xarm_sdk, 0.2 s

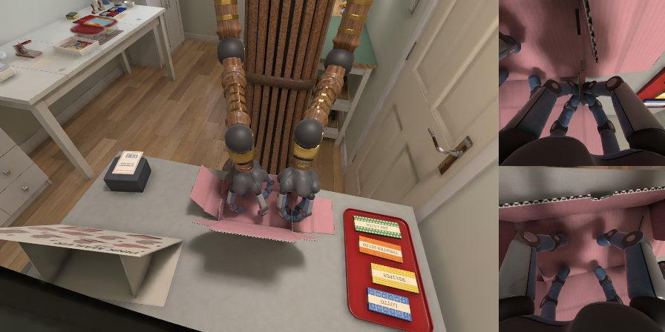R 584 11 30, 5 18 -98, 72 67 16, 82, tips 0 -51 179, 51 0 179, 0 51 178, -51 0 179. L 630 146 61, 42 1 -91, -64 72 -28, 6, tips 0 14 175, 10 -2 174, -2 -11 175, -13 3 175. Base. Camera 1044 72 751, -65 -11 -75, -21 98 3
right.set_servo_cartesian([584.2, 10.8, 29.6, 170.7, -5.7, 133.9])
right.set_gripper_position(357)
right.move_thumb(0.0, -50.8, 178.9)
right.move_index(50.9, 0.5, 178.7)
right.move_middle(0.3, 50.9, 178.4)
right.move_ring(-50.6, 0.0, 178.5)
left.set_servo_cartesian([629.7, 146.3, 60.9, -162.7, 17.7, -133.0])
left.set_gripper_position(25)
left.move_thumb(0.0, 13.9, 174.7)
left.move_index(9.8, -2.3, 174.2)
left.move_middle(-1.9, -11.5, 174.7)
left.move_ring(-12.8, 3.1, 175.3)
base.move(0.0, 0.0, 0.0)

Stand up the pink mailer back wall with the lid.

right.set_servo_cartesian([585.5, 9.6, 19.4, 168.5, -5.6, 134.7])
right.set_gripper_position(380)
right.move_thumb(0.0, -56.4, 181.6)
right.move_index(50.6, 0.5, 178.7)
right.move_middle(0.3, 50.5, 178.4)
right.move_ring(-50.4, 0.2, 178.7)
left.set_servo_cartesian([623.5, 144.6, 51.6, -161.8, 18.7, -132.9])
left.set_gripper_position(0)
left.move_thumb(0.0, 10.9, 172.7)
left.move_index(1.8, -0.3, 169.2)
left.move_middle(-0.7, -1.7, 169.0)
left.move_ring(-1.9, -0.1, 169.4)
